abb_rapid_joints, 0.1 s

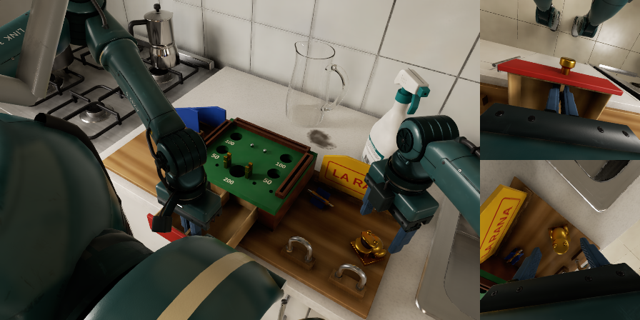R joints 83 58 -87 100 86 -87 80, 464 -297 1008, 0 0 -100, -62 -79 0, 76. L joints 100 10 -117 119 -94 64 108, 292 3 956, 0 0 -100, 0 100 0, 6. Torso joints 480. Base. Camera 18 -277 1515, 61 39 -69, 55 -83 2
T_ROB_R: MoveAbsJ [82.6,58.3,-87.4,100.1,85.8,-87.0,79.8], vmax, fine, tool0;
T_ROB_R: g_MoveTo 76.0;
T_ROB_L: MoveAbsJ [99.7,10.0,-116.5,119.2,-93.7,63.6,108.0], vmax, fine, tool0;
T_ROB_L: g_MoveTo 5.7;
Set_torso [480.2];
Set_base [0.0,0.0,0.0];

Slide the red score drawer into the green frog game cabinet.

T_ROB_L: MoveAbsJ [99.6,10.6,-116.5,117.7,-93.1,63.7,105.6], vmax, fine, tool0;
T_ROB_L: g_MoveTo 0.0;
Set_base [-0.1,0.0,0.0];
